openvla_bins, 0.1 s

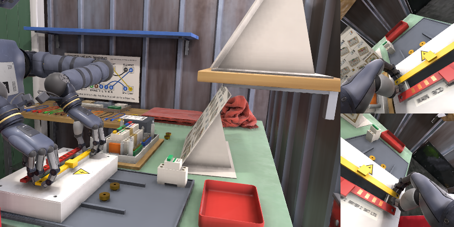R -293 151 671, -1 98 18, 98 5 -21, 11, tips 15 33 124, 24 60 125, 7 60 125, -10 43 56, -22 42 51. L -245 113 888, -1 98 18, -98 -5 21, 11, tips 14 -34 124, 24 -60 125, 6 -60 125, -10 -43 56, -22 -42 51. Base. Camera 1192, 5 -98 -19

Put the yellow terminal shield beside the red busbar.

128 128 128 128 128 128 34 128 126 128 128 130 128 128 130 128 128 128 128 128 128 128 128 128 128 128 128 128 33 128 131 128 128 126 128 128 126 128 128 128 128 128 128 128 128 128 128
